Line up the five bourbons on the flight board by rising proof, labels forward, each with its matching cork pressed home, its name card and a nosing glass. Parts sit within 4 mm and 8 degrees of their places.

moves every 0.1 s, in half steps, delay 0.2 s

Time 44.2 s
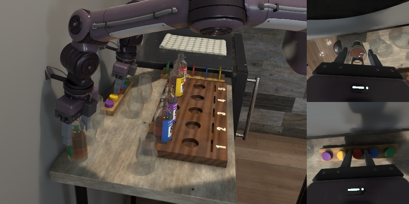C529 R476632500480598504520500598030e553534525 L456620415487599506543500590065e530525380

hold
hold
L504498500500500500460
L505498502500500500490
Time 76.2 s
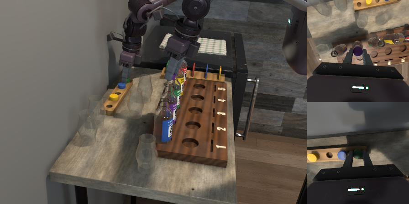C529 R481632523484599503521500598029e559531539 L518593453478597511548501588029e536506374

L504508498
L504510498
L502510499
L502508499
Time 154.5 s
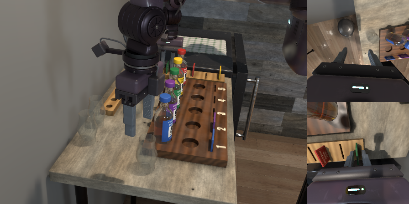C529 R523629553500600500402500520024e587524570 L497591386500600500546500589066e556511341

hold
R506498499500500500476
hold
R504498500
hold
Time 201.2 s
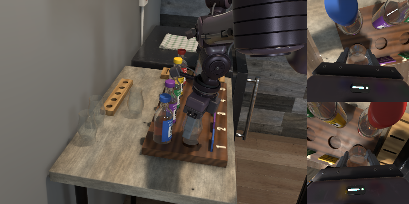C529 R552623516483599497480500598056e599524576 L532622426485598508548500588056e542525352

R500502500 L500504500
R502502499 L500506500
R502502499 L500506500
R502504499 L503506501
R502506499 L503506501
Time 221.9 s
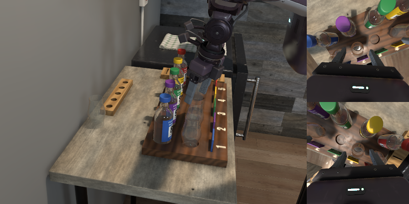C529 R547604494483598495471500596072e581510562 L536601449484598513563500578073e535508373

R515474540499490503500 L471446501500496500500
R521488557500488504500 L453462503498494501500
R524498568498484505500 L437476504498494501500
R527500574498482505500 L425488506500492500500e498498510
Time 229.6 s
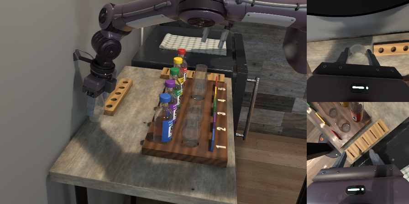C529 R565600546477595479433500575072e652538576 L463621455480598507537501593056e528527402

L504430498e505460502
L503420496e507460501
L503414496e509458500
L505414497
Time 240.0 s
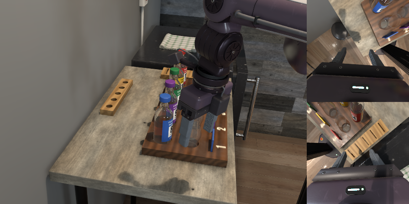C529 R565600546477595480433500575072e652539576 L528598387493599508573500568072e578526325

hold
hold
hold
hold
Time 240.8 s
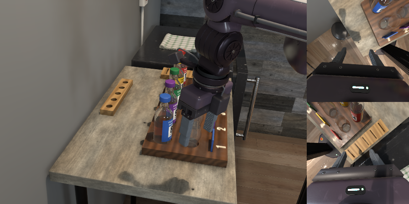C529 R565600546477595480433500575072e652539576 L528598388493599508573500568072e578525325

hold
hold
hold
hold
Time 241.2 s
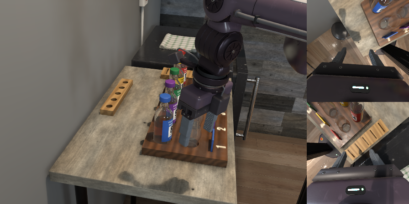C529 R565600546477595480433500575072e652539576 L528598388493599508573500568072e578525325

done
